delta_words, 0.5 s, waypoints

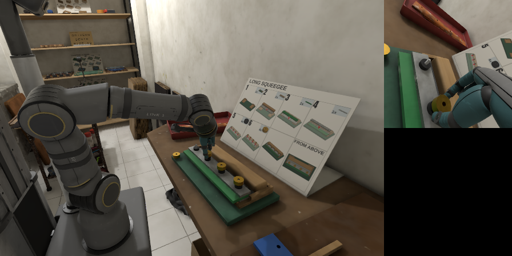R 38 352 586, 0 100 0, 38 0 93, 12, tips 13 22 104, 13 56 105, 6 38 53. Base. Camera 1280, -2 40 91, 100 5 0

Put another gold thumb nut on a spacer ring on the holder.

R right 0 open 6t500496500i500504500m500500500 B500500500
